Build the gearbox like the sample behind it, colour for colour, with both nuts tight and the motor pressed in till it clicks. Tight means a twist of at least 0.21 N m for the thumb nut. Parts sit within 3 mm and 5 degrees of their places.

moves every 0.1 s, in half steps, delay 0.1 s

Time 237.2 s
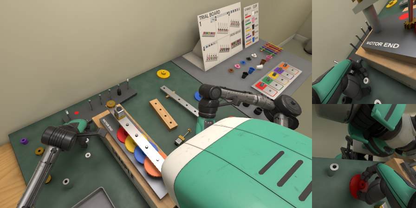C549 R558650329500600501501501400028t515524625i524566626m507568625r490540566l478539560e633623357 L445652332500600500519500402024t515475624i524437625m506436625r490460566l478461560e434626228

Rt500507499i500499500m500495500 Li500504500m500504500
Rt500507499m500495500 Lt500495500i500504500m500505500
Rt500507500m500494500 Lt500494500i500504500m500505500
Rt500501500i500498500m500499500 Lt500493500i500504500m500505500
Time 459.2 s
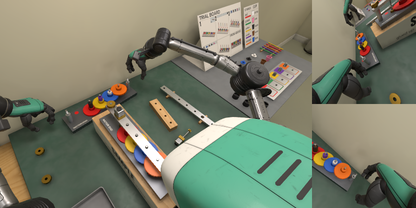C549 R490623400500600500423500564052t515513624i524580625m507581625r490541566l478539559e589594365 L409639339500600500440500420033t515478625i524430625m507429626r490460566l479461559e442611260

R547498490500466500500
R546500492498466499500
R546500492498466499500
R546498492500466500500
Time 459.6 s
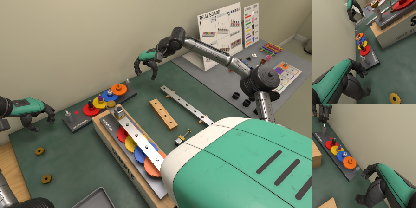C549 R500623398500600501409500542052t515513624i524580625m507581625r490541566l478539559e600597366 L409639339500600500440500420033t515478625i524430625m507429626r490460566l479461559e442611260

R546498492500466500500
R545500490498466499500
R545504490498468499500
R547506487498468499500
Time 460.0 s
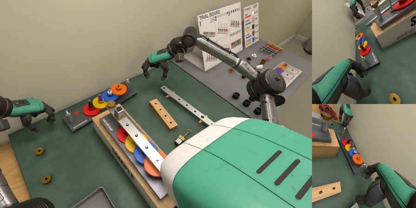C549 R511623396500600501401500514052t515513624i524580625m507581625r490541566l478539559e610602366 L409639339500600500440500420033t515478625i524430625m507429626r490460566l479461559e442611260

R547506484497466500500e531510494
R545508483498466499500
R545510483500466500500
R547512482500466500500
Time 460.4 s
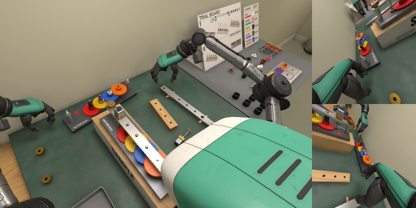C549 R521625392500600501401500489052t515513624i524580625m507581625r490541566l478539559e617605364 L409638339500600500440500420033t515478625i524430625m507429626r490460566l479461559e442611260

R547512482498466499500
R547512482498466499500
R548510483498466499500
R548510483498468499500
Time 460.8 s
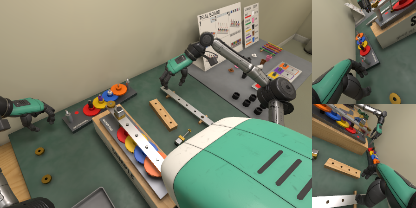C549 R530627389499600500406500466052t515513624i524580625m507581625r490541566l478539559e621607363 L408639339500600500440500420033t515478625i524430625m507429626r490460566l479461559e442611260

R548510483500468500500
R547510482500466500500
R547512482498466499500
R541518485498472499500
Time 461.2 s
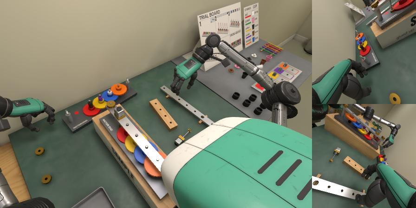C549 R540630385499600501417499444052t515513624i524580625m507581625r490541566l478539559e626610361 L409639339500600500440500420033t515478625i524430625m507429626r490460566l479461559e442611260

R529530487498480499500
R516538493500488497500
R508540496500494497500e509502495
R503532500500498500500
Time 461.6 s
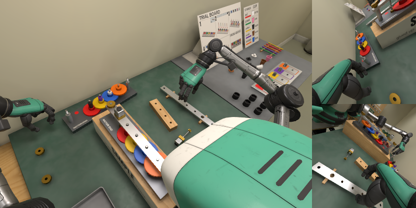C549 R547636382500600500427500431052t515513624i524580625m507581625r490541566l478539559e629612360 L409639339500600500440500420033t515478625i524430625m507429626r490460566l479461559e442611260

R501520498
R501514498
hold
hold
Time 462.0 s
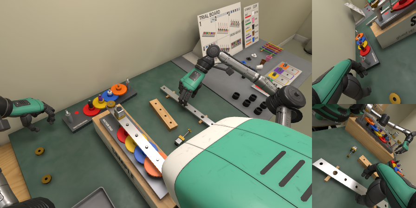C549 R547641382500600500428500430052t515513624i524580625m507581625r490541566l478539559e630612359 L409639339500600500440500420033t515478625i524430625m507429626r490460566l479461559e442611260

hold
R497506500t500503500i500497500m500497500
R496514502t500504500i500499500m500499500
R499520502t500509500i500496500m500497500r500500498l501500499
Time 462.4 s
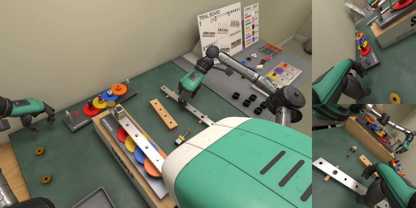C549 R547642382500600500428500431050t515514624i524579625m507579625r490541566l478539559e630613359 L409639339500600500440500420033t515478625i524430625m507429626r490460566l479461559e442610260

R500522500t500501500i500499500m500499500r500499500l501500500
R500524500t500504500i500497500m500497500
R500522500t500497500i501500500m500499500l500500501
R500520500i501500500r500500501
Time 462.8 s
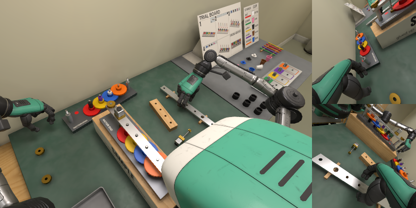C549 R547648383500600500428500431043t515519624i524576625m506577625r490540566l479539559e631614359 L408639339500600500440500420033t515478625i524430625m507429626r490460566l479461559e442611260

R500516500i500501500
R500512500
R500506500
R500502500
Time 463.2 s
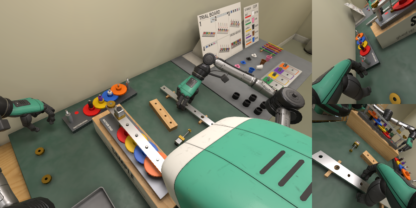C549 R547651383500600500428500430046t515517624i524577625m506577625r490540566l479539560e631615359 L408639339500600500440500420033t515478625i524430625m507429626r490460566l479461559e442611260

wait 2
Rt500503500i500497500m500498500
Rt500505500i500495500m500495500
Rt500505500i500495500
Rt500505500i500495500m500495500
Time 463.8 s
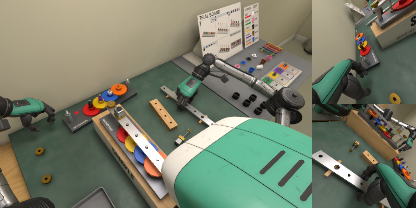C549 R547651383500600500428500431039t515520624i524574625m506574625r490540566l479539560e631615359 L408639339500600500440500420033t515478625i524430625m507429626r490460566l479461559e442611260

Rt500504500i500495500m500495500
Rt500504500i500495500m500495500
Rt500504500i500495500m500495500
Rt500504500i500495500m500495500
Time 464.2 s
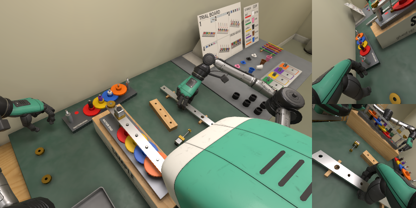C549 R547651383500600500428500431029t515524624i524568626m506568625r490540566l479539560e631615359 L408639339500600500440500420033t515478625i524430625m507429626r490460566l479461559e442611260

Rt500501500i500499500m500499500
Rt501511497i499495498m500496498r500500498l500500499
Rt502522493i498490497m499491496r500500497l500500497
Rt502529490i498486496m499487495l501500497
Rr500500497
Ri499485496m500486495r500500497l501501497
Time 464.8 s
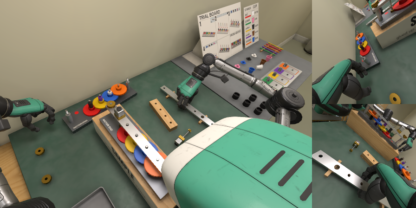C549 R547651383500600500428500430025t515527624i523566625m506566625r490540563l479539557e631615359 L409639339500600500440500420033t515478625i524430625m507429626r490460566l479461559e442611260

hold
Rr500500497
Rt503528490m499487495r500500497l500500498
hold
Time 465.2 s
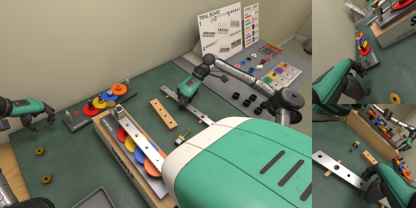C549 R547651383500600500428500431024t515526624i524566626m507566625r490540560l479540554e631615359 L408639339500600500440500420033t515478625i524430625m507429626r490460566l479461559e442611260

R501496498r500501498l500500498
R501494498
R501488498
R501484498r499501499l500501499
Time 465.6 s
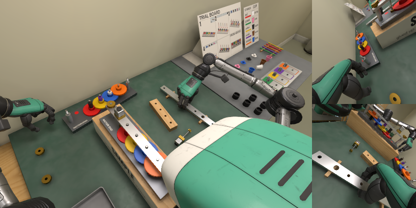C549 R547650383500600500428500431024t515527624i525566626m507566625r491541558l479540552e631615359 L408639339500600500440500420033t515478625i524430625m507429626r490460566l479461559e442611260

R500486497
R498486499
R500480500i497486495r500501499l500501499
R503472500
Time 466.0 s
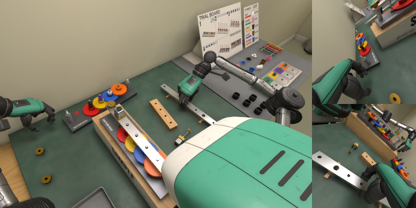C549 R547647383500600500428500431024t515527624i524566626m507566625r490541557l479541552e631614359 L408639339500600500440500420033t515478625i524430625m507429626r490460566l479461559e442611260

R500466500
R497464500500502500500
R498476499
hold
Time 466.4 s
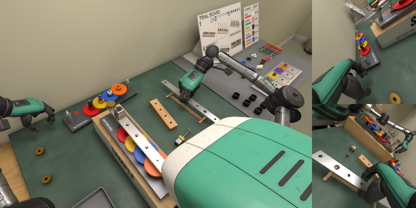C549 R547641383500600500427500431024t515527624i523566625m507566625r490542556l478542551e630613360 L408639339500600500440500420033t515478625i524430625m507429626r490460566l479461559e442610260

hold
R500498500
R500496500
R501492498
R501488498
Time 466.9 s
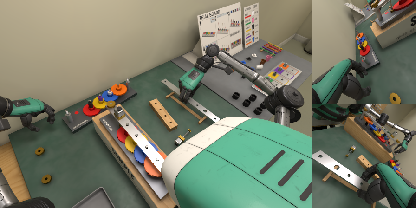C549 R547640383500600500427500431024t515527624i523566625m507566625r490542556l478542551e630613360 L408639339500600500440500420033t515478625i524430625m507429626r490460566l479461559e442611260

R500480500
R500472500
R497468500500502500500
R495468503500506500500
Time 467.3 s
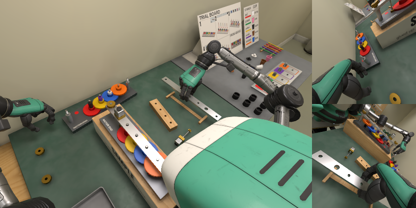C549 R547636383500600500427500431024t515527624i523566625m507566625r490542556l478542551e629612360 L408639339500600500440500420033t515478625i524430625m507429626r490460566l479461559e442611260

R490476509500514500500e496486502
R484482513500520500500
R480486515500524500500
R479490516500526500500
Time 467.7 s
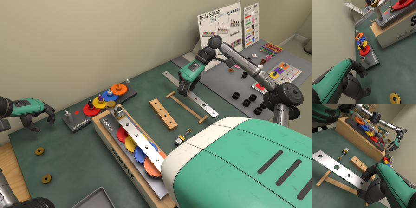C549 R544631385500600500420500440024t515527624i523566625m507566625r490542556l478542551e627610361 L408639339500600500440500420033t515478625i524430625m507429626r490460566l479461559e442611260

R479492516500528500500
R479490516500528500500
R477490518502526501500
R477492518502526501500
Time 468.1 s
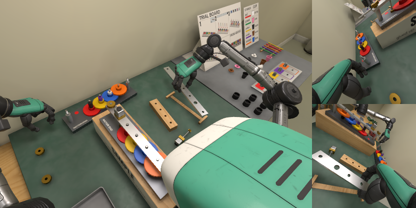C549 R538630390500600500408500460024t515527624i523566625m507566625r490542556l478542551e626609361 L408639339500600500440500420033t515478625i524430625m507429626r490460566l479461559e442611260

R477490518500526500500
R477490518500526500500
R477490518502528501500
R477490518502528501500
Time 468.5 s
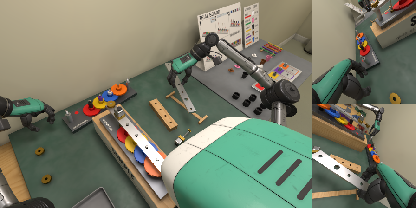C549 R533628394500600500402500480024t515527624i523566625m507566625r490542556l478542551e624608362 L408639339500600500440500420033t515478625i524430625m507429626r490460566l479461559e442611260

R477490515500526500500
R477490515500526500500
R479490516503526500500e493486502
R479490516503526500500
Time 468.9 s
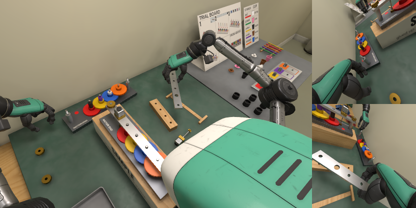C549 R528626398500600500400500500024t515527624i523566625m507566625r490542556l478542551e621606363 L409639339500600500440500420033t515478625i524430625m507429626r490460566l479461559e442611260

R477488515500526500500
R473490514500528500500
R467492512502528501500
R464492509502524501500
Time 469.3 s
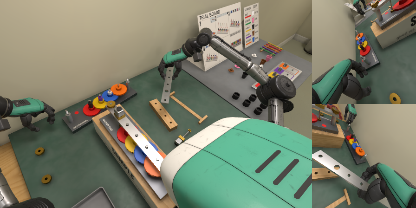C549 R522625401500600500402500521024t515527624i523566625m507566625r490542556l478542551e617604364 L408639339500600500440500420033t515478625i524430625m507429626r490460566l479461559e442611260

R476494504500514500500
hold
hold
R501498498502500501500
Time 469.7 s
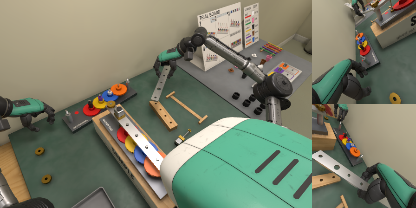C549 R519624402500600500404500527024t515527624i523566625m507566625r490542556l478542551e615603365 L408639339500600500440500420033t515478625i524430625m507429626r490460566l479461559e442611260

hold
R500498500
R497498500500502500500
R479494501500512500500
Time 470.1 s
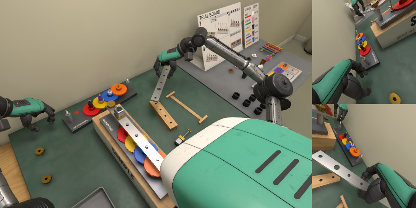C549 R519624402500600500404500527024t515527624i523566625m507566625r490542556l478542551e615603365 L408639339500600500440500420033t515478625i524430625m507429626r490460566l479461559e442611260

R457492501500522500500
R440492500500526500500
R433492496500526500500
R431490495501526498500e442472501
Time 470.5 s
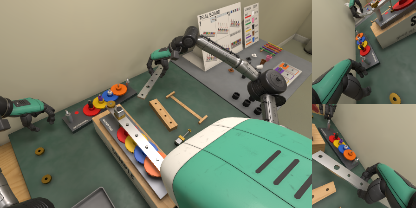C549 R509623402500600500409500542024t515527624i523566625m507566625r490542556l478542551e608601366 L408639339500600500440500420033t515478625i524430625m507429626r490460566l479461559e442611260

R433490493503526500500
R435490490502524501500
R435498487500522500500
R434498482502520501500
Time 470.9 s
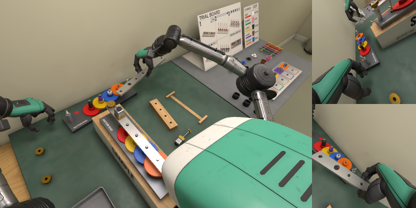C549 R494622401500600500419500558024t515527624i523566625m507566625r490542556l478542551e595596366 L409639339500600500440500420033t515478625i524430625m507429626r490460566l479461559e442611260

R437496476502516501500
R439496470502512501500e445482485
R439498464500508500500
R437500460500504500500i499487496m499486494r500501499
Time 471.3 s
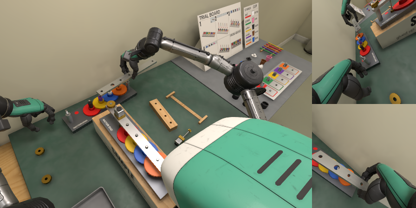C549 R480622395500600500426500567024t515527624i523566625m507566625r490542556l478542551e582592364 L409639339500600500440500420033t515478625i524430625m507429626r490460566l479461559e442611260

R436500457502504501500
R441502459
R442500460500502500500e444492474
R442500460500504500500
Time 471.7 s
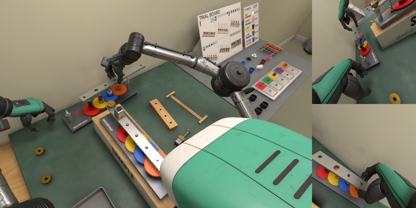C549 R466623387500600500428500569024t515527624i524566625m507566625r490543556l478542551e569591360 L408639339500600500440500420033t515478625i524430625m507429626r490460566l479461559e442611260

R444502461502504501500
R450504466
R461506475502502501500
R477512484
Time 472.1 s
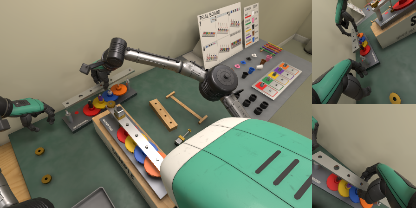C549 R453624379500600500429500571024t515527624i524566625m507566625r490543556l478542551e555591352 L408639339500600500440500420033t515478625i524430625m507429626r490460566l479461559e442611260

R491516492
R498514499
R500508500
R501502498
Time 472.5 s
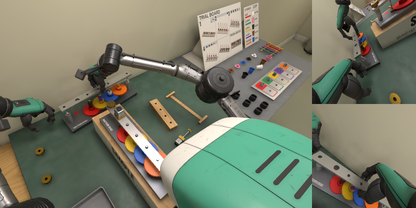C549 R452627378500600501430500571024t515527624i524566625m507566625r490543556l478542551e554593352 L408639339500600500440500420033t515478625i524430625m507429626r490460566l479461559e442611260

hold
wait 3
R500500500
R503500500500502500500
R503502500
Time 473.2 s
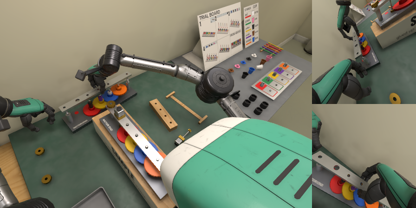C549 R452628378500600501430500571024t515527624i524566625m507566625r490543556l478542551e554593353 L408639339500600500440500420033t515478625i524430625m507429626r490460566l479461559e442611260

R503502500
R500504500
R500504500
hold
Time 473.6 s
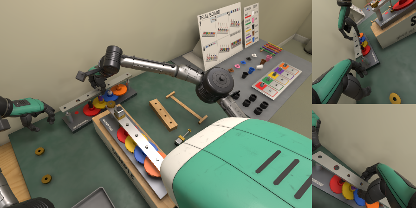C549 R452629378500600500430500572024t515527624i524566625m507566625r490543556l478542551e554593353 L408639339500600500440500420033t515478625i524430625m507429626r490460566l479461559e442611260

R503500500
hold
hold
hold
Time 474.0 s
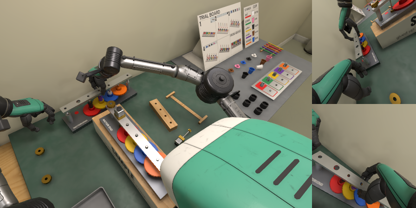C549 R452630378500600500430500572024t515527624i524566625m507566625r490543556l478542551e554594353 L408639339500600500440500420033t515478625i524430625m507429626r490460566l479461559e442611260

hold
R501498498
hold
R500500500
R500502500e497494497
R500504497
R501502496
R501504498
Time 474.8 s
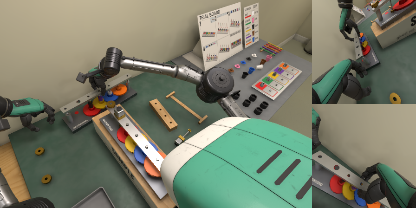C549 R452631378500600501430499572024t515527624i524566625m507566625r490543556l478542551e554593353 L408639339500600500440500420033t515478625i524430625m507429626r490460566l479461559e442611260

hold
hold
hold
hold
hold
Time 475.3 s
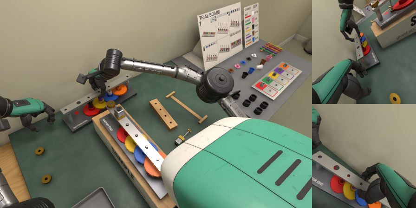C549 R452631378500600500430500572024t515527624i524566625m507566625r490543556l478542551e554593353 L408639339500600500440500420033t515478625i524430625m507429626r490460566l479461559e442611260

hold
R501498498
R501500498
hold
R500502500
R500504500
R501504498
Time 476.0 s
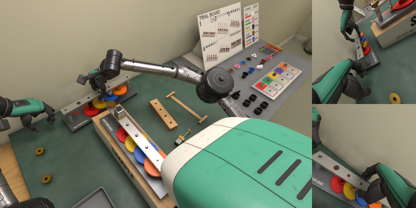C549 R452632378500600500430500572024t515527624i524566625m507566625r490543556l478542551e554594353 L408639339500600500440500420033t515478625i524430625m507429626r490460566l479461559e442611260

R503502500
hold
hold
hold
R498498499
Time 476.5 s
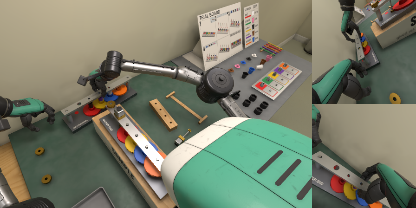C549 R452633378500600500430500572024t515527624i524566625m507566625r490543556l478542551e555594354 L408639339500600500440500420033t515478625i524430625m507429626r490460566l479461559e442611260

hold
R500500497
hold
R501502498
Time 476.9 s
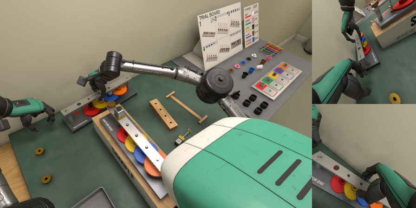C549 R452634378500600500430500572024t515527624i524566625m507566625r490543556l478542551e554594354 L408639339500600500440500420033t515478625i524430625m507429626r490460566l479461559e442611260

R501504498
R500504500
R500502500
hold
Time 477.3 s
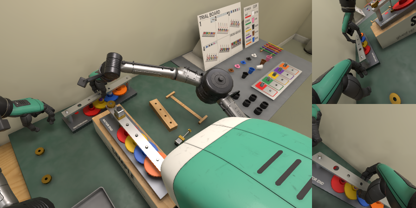C549 R452635378500600501430500572024t515527624i524566625m507566625r490543556l478542551e555595354 L408639339500600500440500420033t515478625i524430625m507429626r490460566l479461559e442611260

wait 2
R501496498
R501492498
hold
R503494497
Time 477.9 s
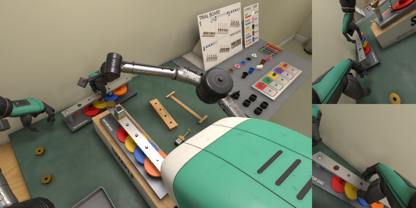C549 R452634378500600500430500572024t515527624i524566625m507566625r490543556l478542551e555595354 L408639339500600500440500420033t515478625i524430625m507429626r490460566l479461559e442611260

hold
R501498498
R500500500
R500502500
